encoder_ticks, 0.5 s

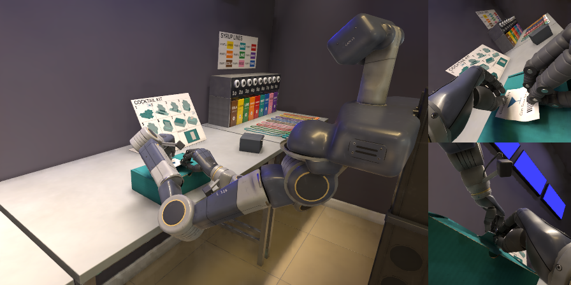R joints -19 32 -46 82 -76 -63 81, 571 111 986, 92 2 -39, 39 1 92, 0, tips 16 42 123, 21 50 125, 4 52 125, -12 51 120, -28 48 108. L joints 32 66 -51 63 -84 60 131, 660 101 985, 26 -43 -87, -45 74 -50, 3, tips 15 -38 125, 21 -56 125, 4 -56 126, -12 -57 121, -27 -59 109. Torso joints 512. Base. Camera -102 743 1368, 61 -73 -31, -75 -66 4
1831,2415,1527,2978,1186,1337,2973,0,16,42,123,21,50,125,4,52,125,-12,51,120,-28,48,108,2412,2798,1471,2764,1091,2733,3537,3,15,-38,125,21,-56,125,4,-56,126,-12,-57,121,-27,-59,109,512,0,0,2048

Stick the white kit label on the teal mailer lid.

1832,2415,1527,2979,1186,1337,2972,0,17,54,119,20,42,121,5,49,123,-12,51,120,-28,48,108,2412,2790,1469,2761,1090,2729,3528,3,15,-37,125,21,-56,125,4,-56,125,-12,-57,121,-27,-59,109,512,0,0,2048
